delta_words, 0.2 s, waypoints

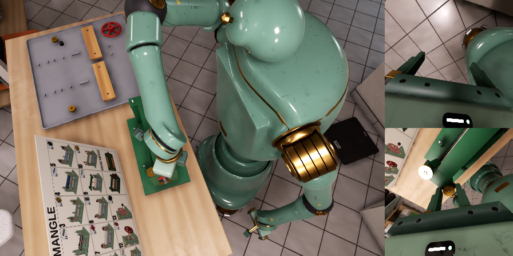R -55 731 216, 0 100 0, 28 0 96, 33. L 311 1342 102, -1 100 -1, -35 0 94, 110. Base. Camera 1765, 1 91 42, 100 -1 0

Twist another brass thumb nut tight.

R up 1 away 1 ccw 25 L right 0 B500500500
